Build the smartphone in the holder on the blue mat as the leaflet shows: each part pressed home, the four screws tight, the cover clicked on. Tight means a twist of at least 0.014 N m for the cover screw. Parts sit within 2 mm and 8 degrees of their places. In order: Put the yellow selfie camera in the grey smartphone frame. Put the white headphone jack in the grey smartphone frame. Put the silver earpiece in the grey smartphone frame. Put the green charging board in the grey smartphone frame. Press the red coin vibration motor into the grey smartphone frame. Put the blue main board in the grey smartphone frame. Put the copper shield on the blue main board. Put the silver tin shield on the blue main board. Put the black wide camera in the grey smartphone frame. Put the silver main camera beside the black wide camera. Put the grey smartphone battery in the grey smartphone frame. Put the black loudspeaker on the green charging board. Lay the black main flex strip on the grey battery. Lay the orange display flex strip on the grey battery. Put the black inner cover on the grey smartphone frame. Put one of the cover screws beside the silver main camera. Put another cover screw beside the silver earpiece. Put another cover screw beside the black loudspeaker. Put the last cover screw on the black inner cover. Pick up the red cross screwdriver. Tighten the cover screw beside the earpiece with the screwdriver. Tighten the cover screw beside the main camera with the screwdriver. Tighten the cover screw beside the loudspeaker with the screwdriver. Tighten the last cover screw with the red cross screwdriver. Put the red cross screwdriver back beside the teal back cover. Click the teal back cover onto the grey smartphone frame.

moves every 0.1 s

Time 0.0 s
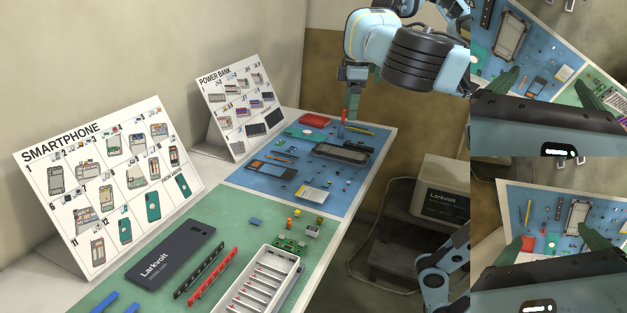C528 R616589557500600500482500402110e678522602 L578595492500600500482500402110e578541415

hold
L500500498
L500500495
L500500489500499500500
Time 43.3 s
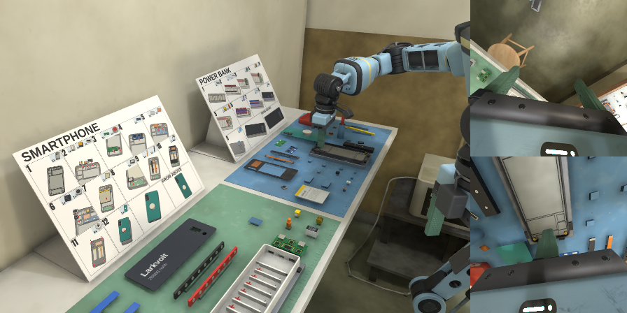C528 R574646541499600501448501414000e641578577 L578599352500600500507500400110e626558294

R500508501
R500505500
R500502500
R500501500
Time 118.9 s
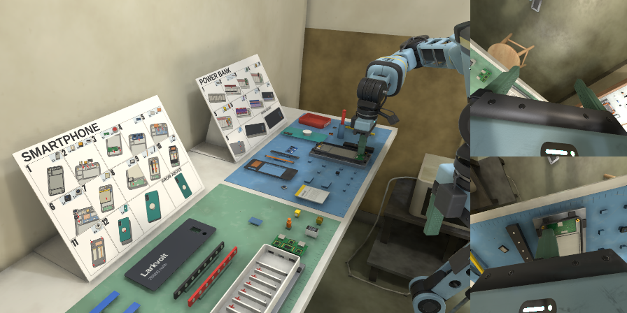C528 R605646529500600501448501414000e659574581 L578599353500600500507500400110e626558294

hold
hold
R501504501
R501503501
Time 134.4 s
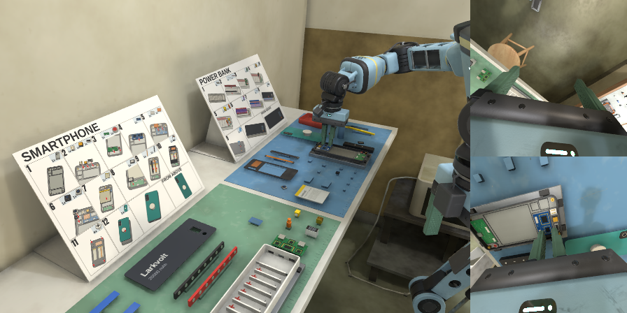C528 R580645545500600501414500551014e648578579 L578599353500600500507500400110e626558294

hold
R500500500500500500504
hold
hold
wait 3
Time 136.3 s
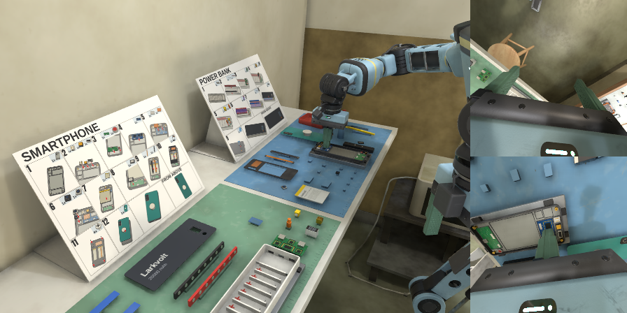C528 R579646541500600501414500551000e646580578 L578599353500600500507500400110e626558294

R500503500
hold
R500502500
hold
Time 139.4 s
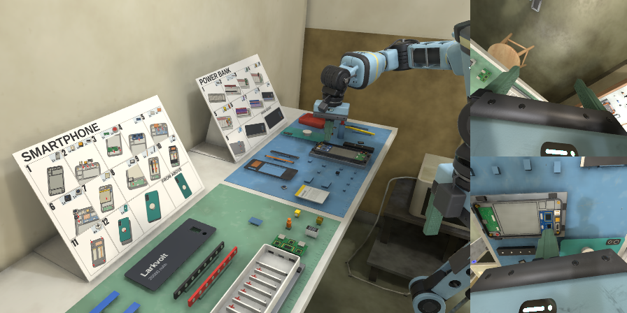C528 R580640544500600501405499531000e648576579 L578599353500600500507500400110e626558294

R503499511499484500528
R504500511500484500500
R504500511500484500500
R504500512500484500500
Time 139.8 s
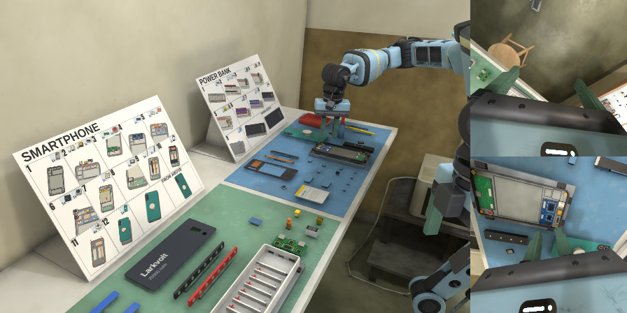C528 R581640549500600500400500507028e651574580 L578599353500600500507500400110e626558294

R504500512500484500500
R504501511500484500500
R504501511500484500500
R504500511500483500500
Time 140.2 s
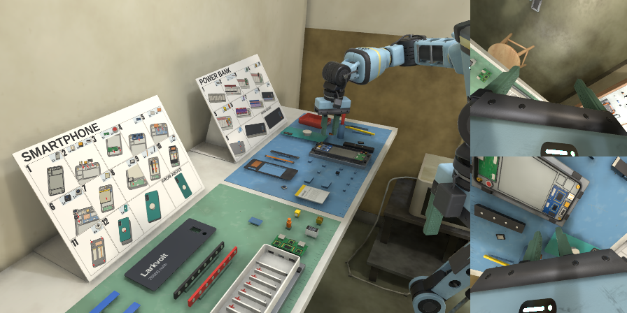C528 R583640554500600500401500483028e655572581 L578599353500600500507500400110e626558294

R505500511500484500500
R505500512501484500500
R504500511501484500500
R503499511500484500500
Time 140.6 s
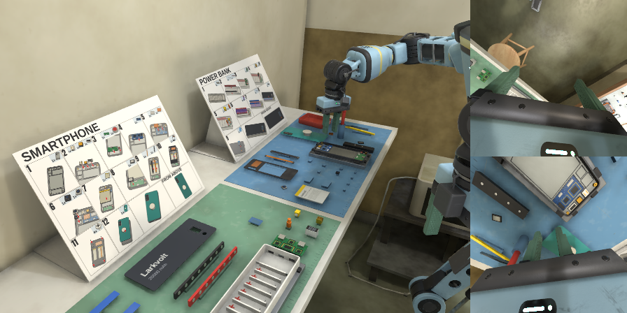C528 R585640559499600501409500459028e658571582 L578599353500600500507500400110e626558294

R504499511500484500500
R504500511500484500500
R504501511500484500500
R504500512500484500500
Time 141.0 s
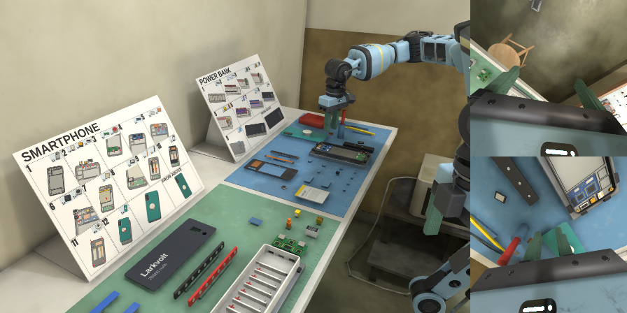C528 R587639564499600500422499438028e661569582 L578599353500600500507500400110e626558294

R504500512500484499500
R504500511500484499500
R504500511500484500500
R504500511500484500500
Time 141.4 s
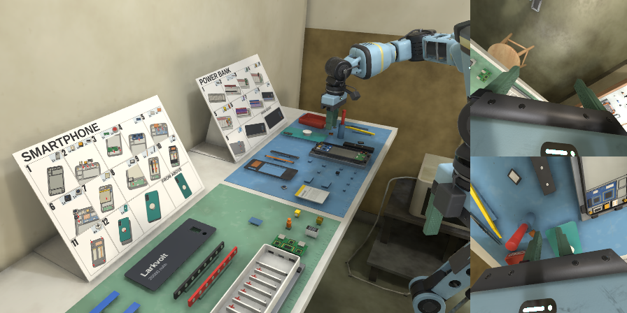C528 R588639569500600500439500421028e663568582 L578599353500600500507500400110e626558294

R504500511500483500500
R504500511500483500500
R504500512500484500500
R504500512500484500500
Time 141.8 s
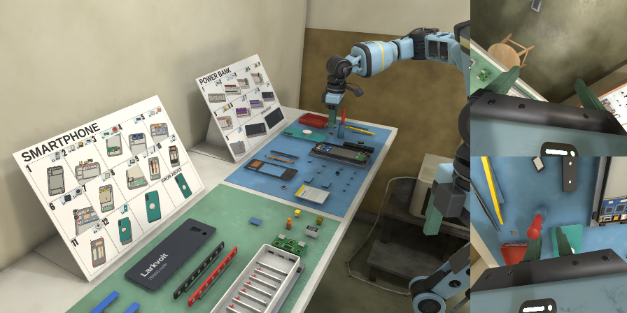C528 R590639574500600500461500408028e665567583 L578599353500600500507500400110e626558294

R504501512500485500500
R504502511500490500500
R503503510500495500500
R503505507
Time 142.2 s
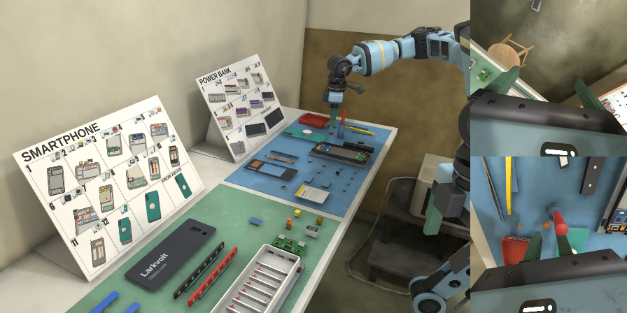C528 R592640579500600500476500403028e667566583 L578599353500600500507500400110e626558294

R502508504
R501508502
R501506501
R500504500
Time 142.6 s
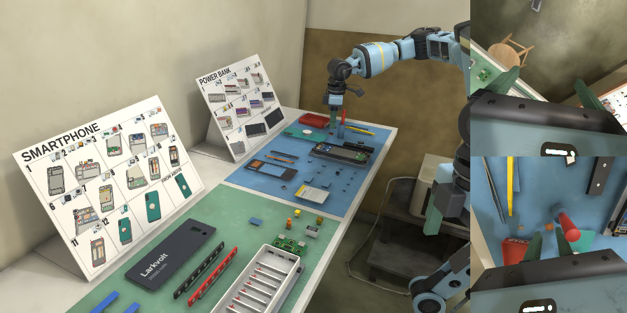C528 R593643580500600500476500403028e667567583 L578599353500600500507500400110e626558294

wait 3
R500500500
hold
R500501500
R500503500
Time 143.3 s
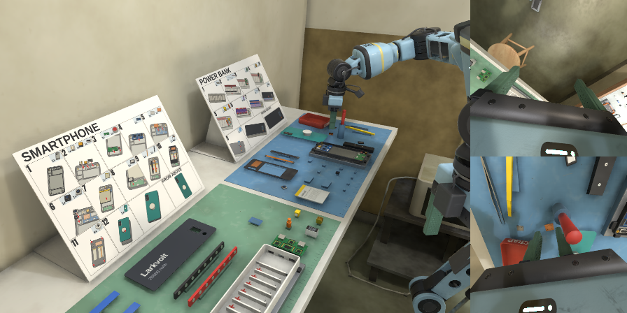C528 R592644580500600500476500403028e666567583 L578599353500600500507500400110e626558294

R500505499
R500507499
R499510500
R499511500
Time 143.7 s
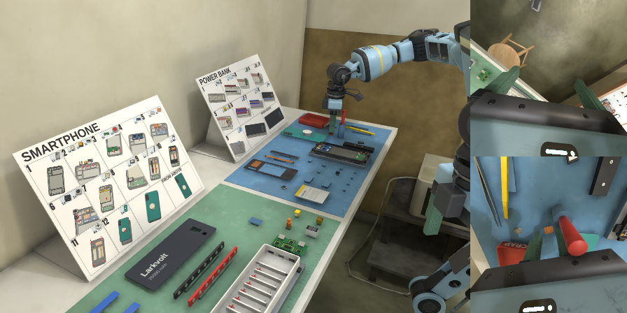C528 R592648580500600500476500403028e666568583 L578599353500600500507500400110e626558294

R499510500
R500508500
R500506500
R500504500
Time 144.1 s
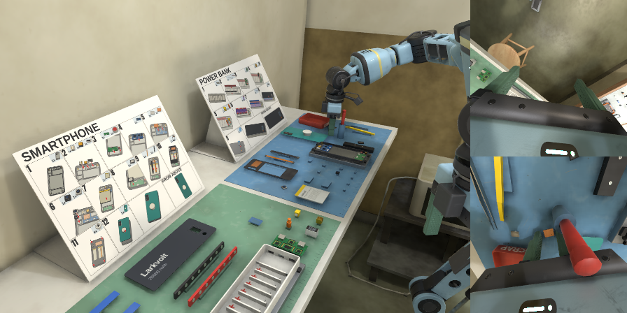C528 R592651580500600500476500403028e665569582 L578599353500600500507500400110e626558294

hold
hold
R500500500501500500497
hold
R500500500500500500497
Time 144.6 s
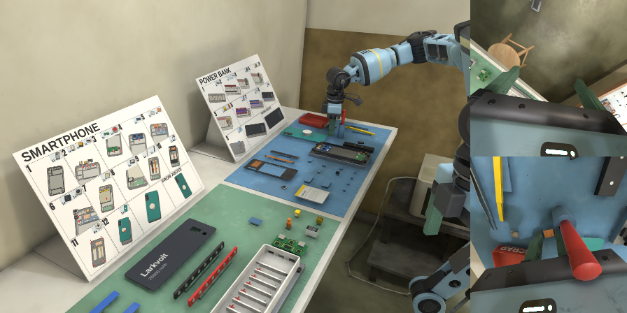C528 R592651580500600501476501403025e665569582 L578599353500600500507500400110e626558294

hold
R500500500500500500497
hold
R500500500500500500497
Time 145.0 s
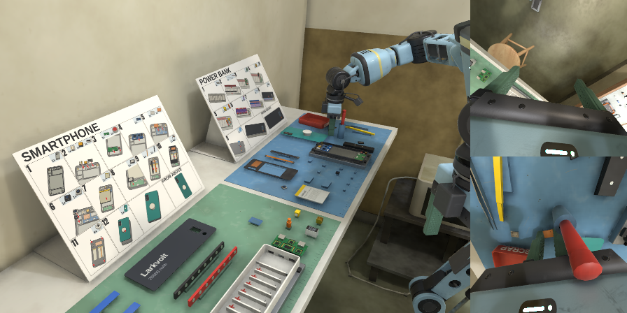C528 R592651580500600501476500403019e665569582 L578599353500600500507500400110e626558294

hold
hold
hold
R500498500
R500494500
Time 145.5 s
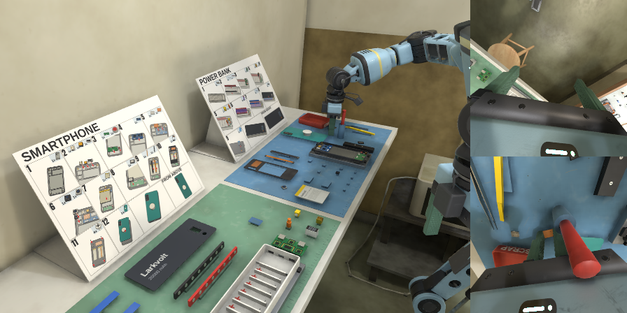C528 R592650580500600500476500403019e665569582 L578599353500600500507500400110e626558294

R499488500
R499482499
R499477497
R497475492500501500500
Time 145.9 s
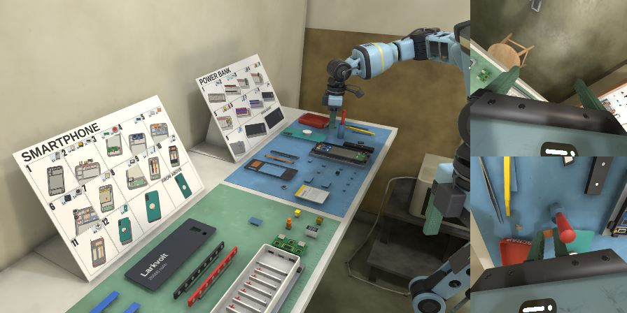C528 R592642579500600501476500403019e666567583 L578599353500600500507500400110e626558294

R492483479500504500500
R487492467500507500500e486503499
R484498463500509500500
R484500463499509500500
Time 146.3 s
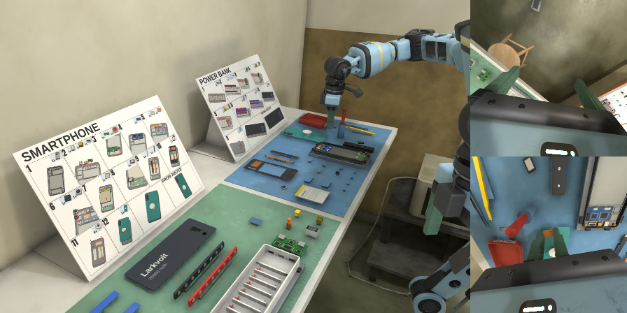C528 R586638565500600501465500406019e661568582 L578599353500600500507500400110e626558294

R486502462499509500500
R486500462500509500500
R485499461500509500500
R485500462500508500500
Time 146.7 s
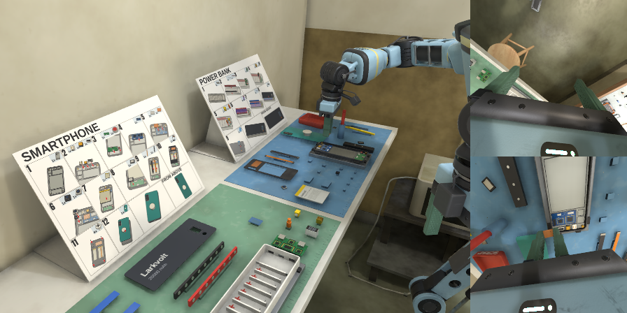C528 R580638548499600500453500412019e651574580 L578599353500600500507500400110e626558294

R487504467499507500500
R490508474499506500500e480508494
R495513485
R498515494
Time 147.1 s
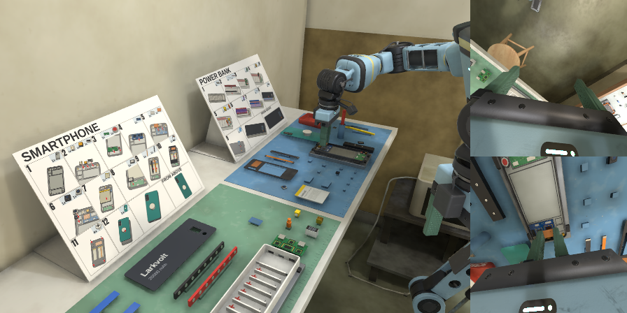C528 R576643539500600500447500415019e643578577 L578599353500600500507500400110e626558294

R500512499
R501509500
hold
hold
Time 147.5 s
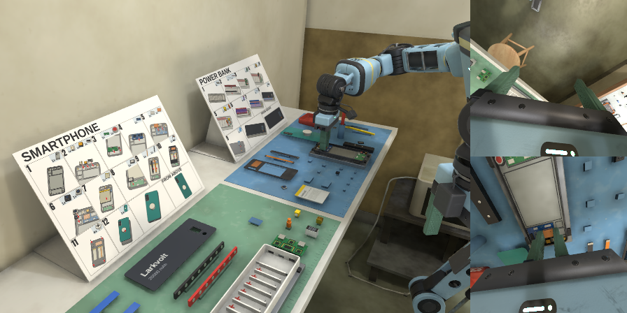C528 R576646539500600500447499415019e642579577 L578599353500600500507500400110e626558294

hold
R500500501
hold
R500501500
R501501500
R501501500
R501501499
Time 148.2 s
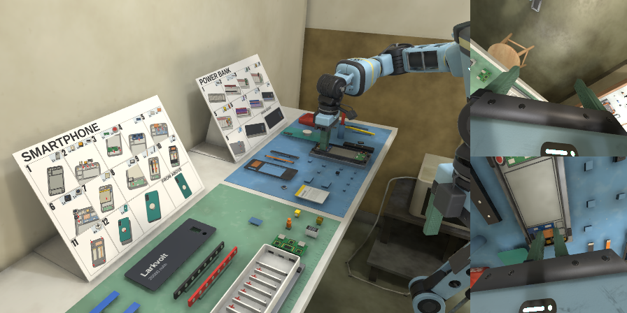C528 R576646539500600499447499415019e643579577 L578599353500600500507500400110e626558294

R500502499
hold
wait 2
R501500500
R501500500501500500494
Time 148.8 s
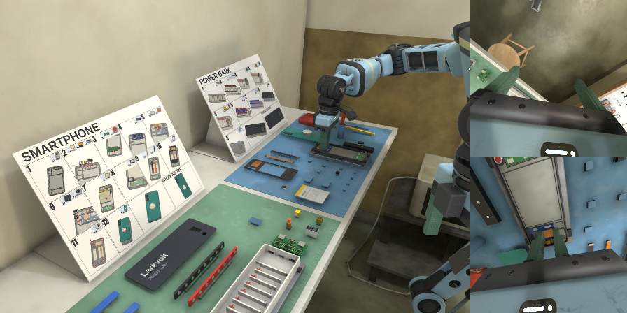C528 R576646539499600500447499415019e643579577 L578599353500600500507500400110e626558294

R501501500
hold
R501502500
R501503500
R501504500
hold
R501505500
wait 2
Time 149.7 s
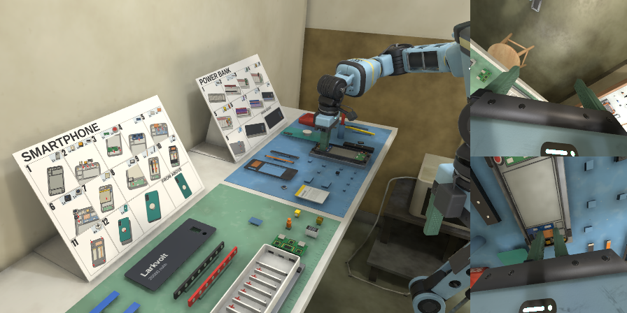C528 R576646539499600500447500415018e642579577 L578599353500600500507500400110e626558294

R501505500500500500508
hold
R501504500
R501503500
R501502500
R501501500
R501500500
hold
hold
R500499500
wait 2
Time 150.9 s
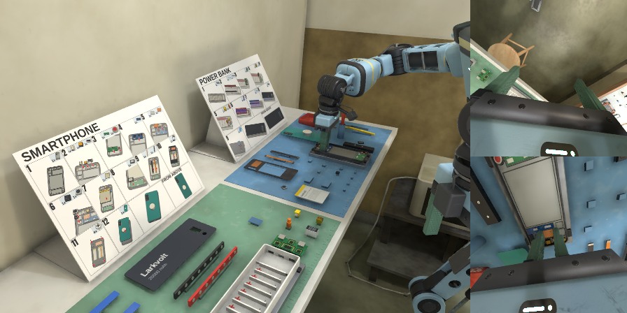C528 R576646539499600500447500415019e643579577 L578599353500600500507500400110e626558294

hold
hold
hold
hold
R501499500
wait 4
R500500500
R500501500
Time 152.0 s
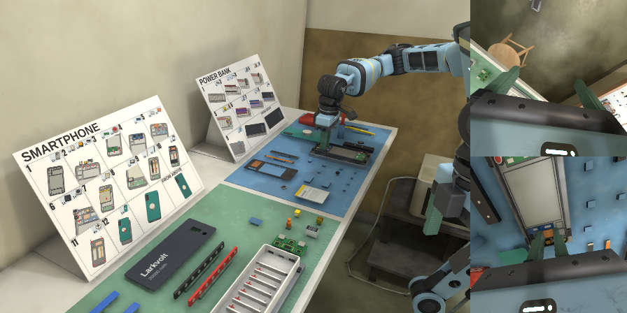C528 R576646539499600500447500415019e643579577 L578599353500600500507500400110e626558294

hold
R500501500
R500501500
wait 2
R500500500500500500515
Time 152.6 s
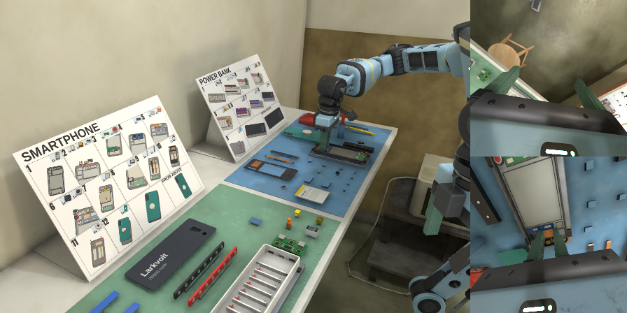C528 R576646539499600500447500415019e643579577 L578599353500600500507500400110e626558294

R500500500500500500505
hold
R499500500500500500497
hold
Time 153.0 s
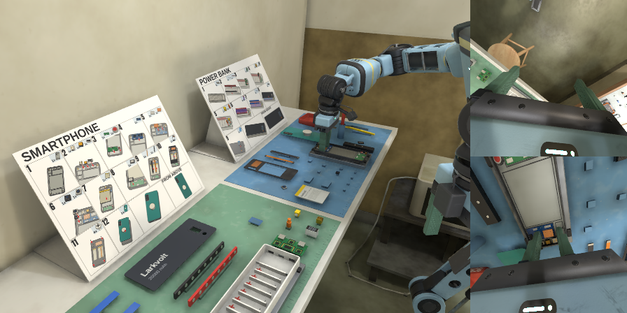C528 R576646539499600500447500415031e642580577 L578599353500600500507500400110e626558294

R500500500500500500497
hold
hold
R500500500500500500497
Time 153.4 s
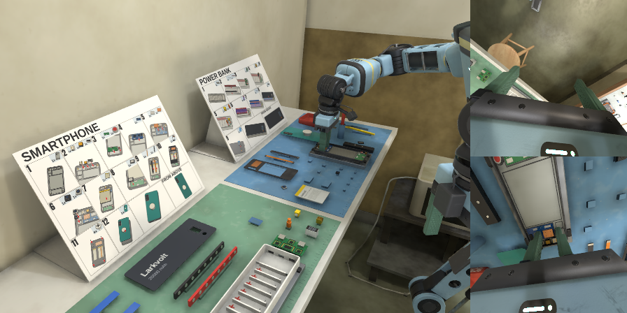C528 R576646539499600500447500415024e642580577 L578599353500600500507500400110e626558294

hold
hold
hold
R500499500
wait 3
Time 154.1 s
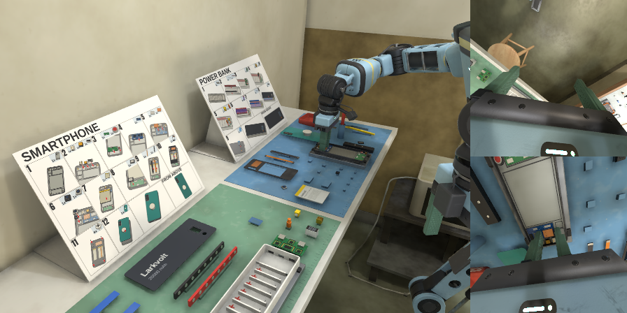C528 R576646539499600500447500415024e642579577 L578599353500600500507500400110e626558294

R500498500
R500494500
R500488501
R501484503
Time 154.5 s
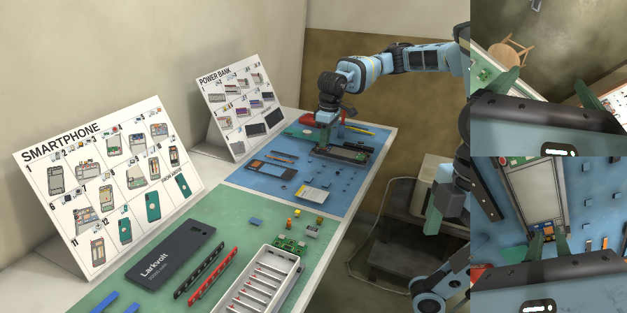C528 R576642539499600500447500415024e643578577 L578599353500600500507500400110e626558294

R504485511
R508489521
R512494530
R515498534
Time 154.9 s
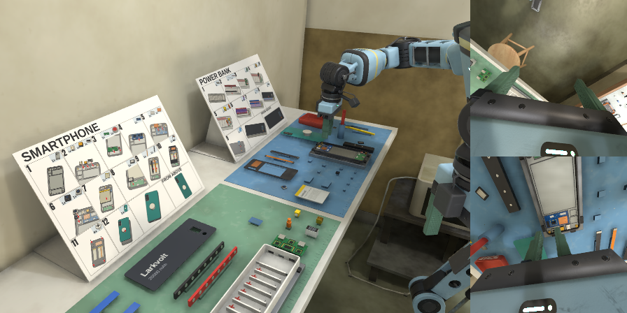C528 R580638549499600500447500415024e649574580 L578599353500600500507500400110e626558294

R516500537
R516500537
R515501537
R515502536500501500500
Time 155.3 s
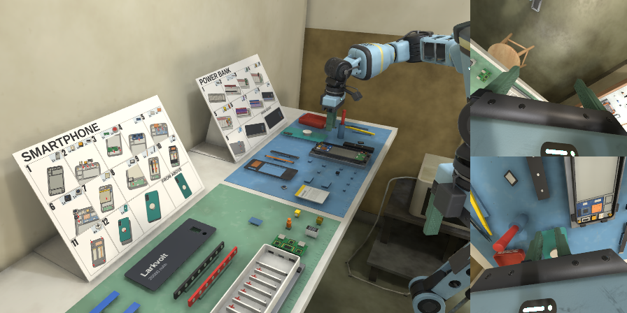C528 R587639565499600500447500415024e660569582 L578599353500600500507500400110e626558294

R515502536
R514501536
R514500535
R515500535
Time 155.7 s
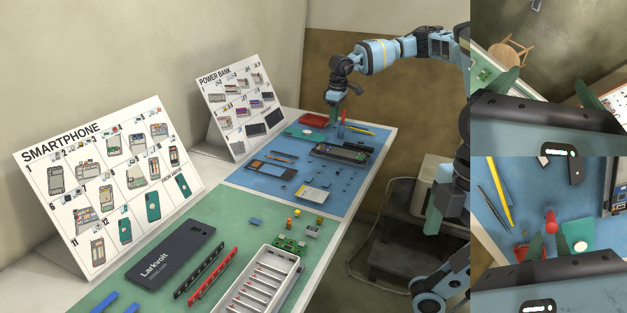C528 R593639580499600500447499415024e668565583 L578599353500600500507500400110e626558294

R515500535501501500500
R514502534
R510511526
R506519516
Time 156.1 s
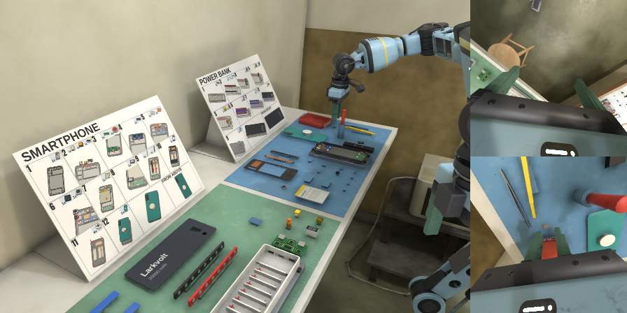C528 R599642593499600501446500416024e672563583 L578599353500600500507500400110e626558294

R503522506
R502518501
R501512500
R500508500
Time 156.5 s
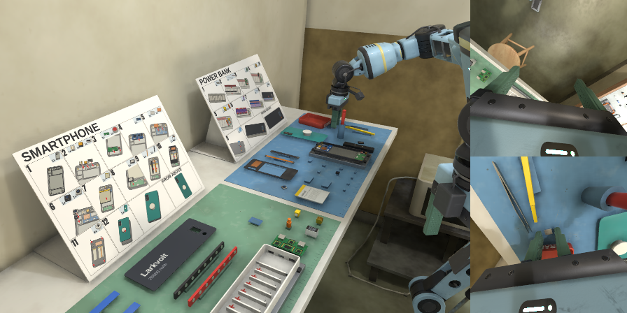C528 R599649594499600501446500416024e671565583 L578599353500600500507500400110e626558294

hold
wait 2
R500500500
R500501500500500499500
R500502501
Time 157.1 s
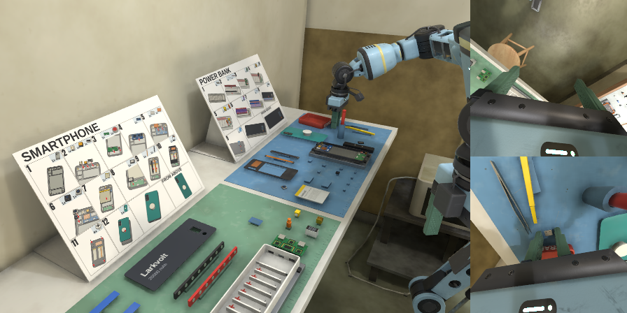C528 R600650594500600501446500416024e670566583 L578599353500600500507500400110e626558294

R500503501
R500503501
hold
hold
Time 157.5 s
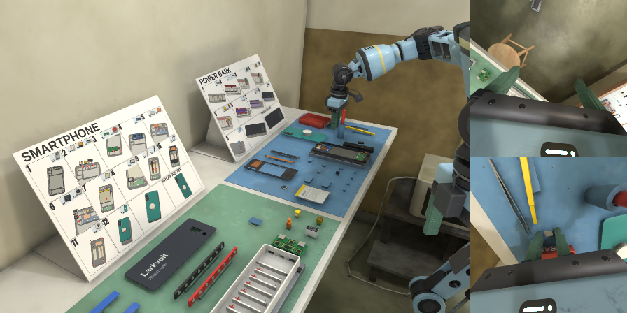C528 R599651594500600501446501416024e670566583 L578599353500600500507500400110e626558294

R500500500499499500500
hold
R500500500500500500500
hold
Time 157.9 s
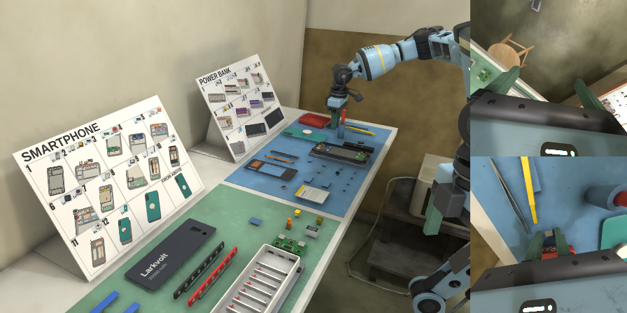C528 R599651594500600500447500415024e670566583 L578599353500600500507500400110e626558294

hold
hold
R500501501
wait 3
R500500500500500500497
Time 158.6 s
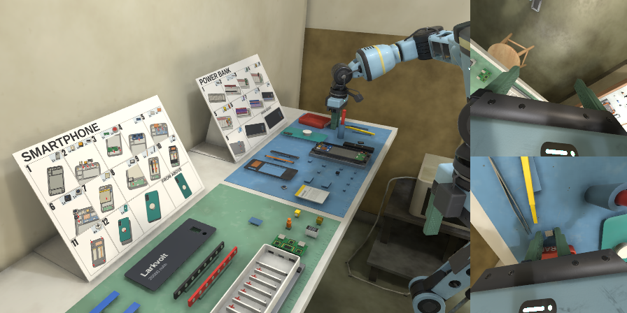C528 R599651595500600500446500416024e670566583 L578599353500600500507500400110e626558294

hold
hold
R500500500500500500497
hold
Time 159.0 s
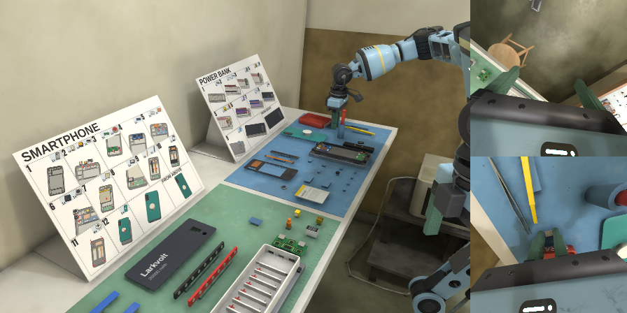C528 R599651595500600500446500416018e670566583 L578599353500600500507500400110e626558294

R500500500500500500497
hold
R500500500500500500497
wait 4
R500497500
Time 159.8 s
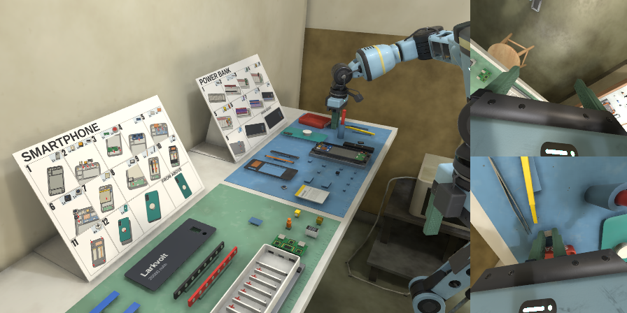C528 R599651595500600500446500416015e670566583 L578599353500600500507500400110e626558294

R500494500
R500489500
R501484499
R500478498
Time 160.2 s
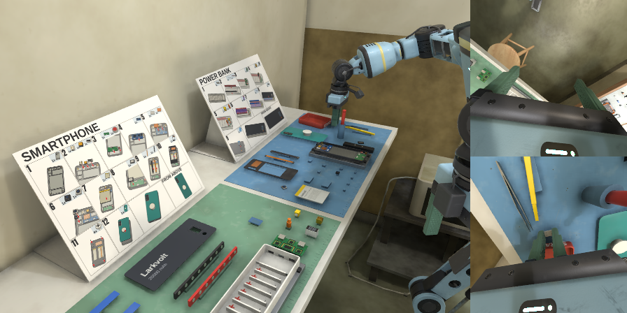C528 R600646595500600500446500416015e671565583 L578599353500600500507500400110e626558294

R498476494
R493482483
R488490472
R487496466500499500500
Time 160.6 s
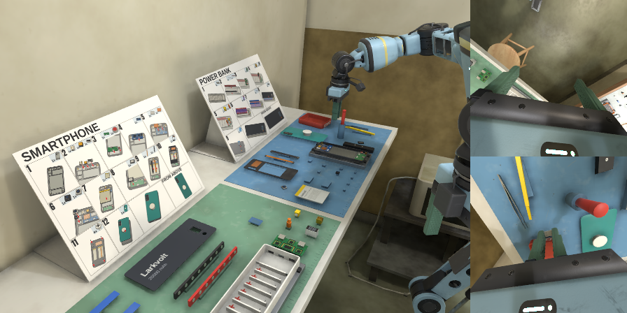C528 R597639587500600500446500416015e671564583 L578599353500600500507500400110e626558294

R487498465
R486500465e485506500
R485501465
R485500466
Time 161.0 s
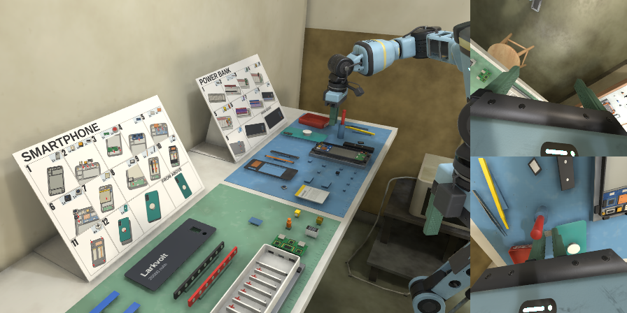C528 R591638572500600501447500415015e665566583 L578599353500600500507500400110e626558294

R486501465
R486501465499499500500
R487500466
R487499467
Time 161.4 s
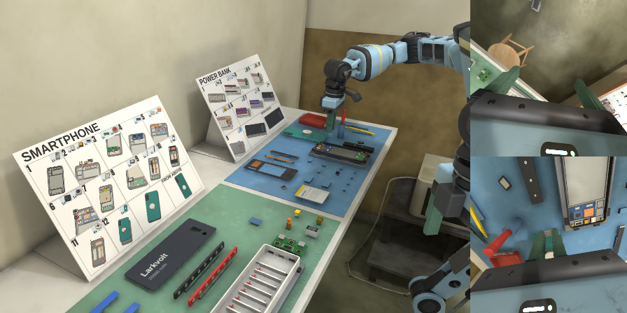C528 R585639557500600500448500415015e657571582 L578599353500600500507500400110e626558294

R486500467
R488503470
R491508476500499500500
R496513486
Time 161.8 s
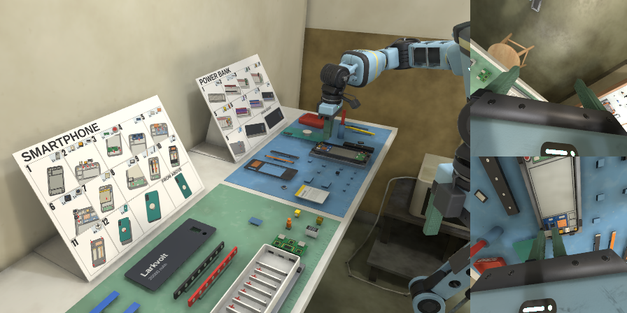C528 R579640544500600500448500414015e648576579 L578599353500600500507500400110e626558294

R499516495
R500512500
R500508501
hold
